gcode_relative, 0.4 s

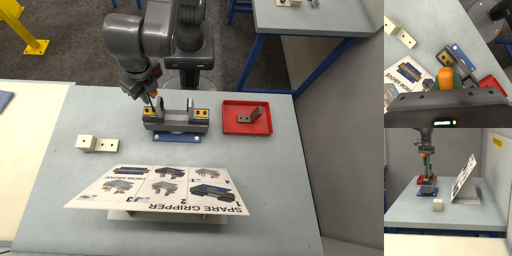R 519 -122 224, 0 0 -100, -79 61 0, 17. Camera 830 9 719, -39 1 -92, -1 100 2

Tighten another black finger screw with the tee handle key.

G91 G1 X-0.1 Y0.2 Z9.6 A0.1 B-0.1 C-1.4 S0.3
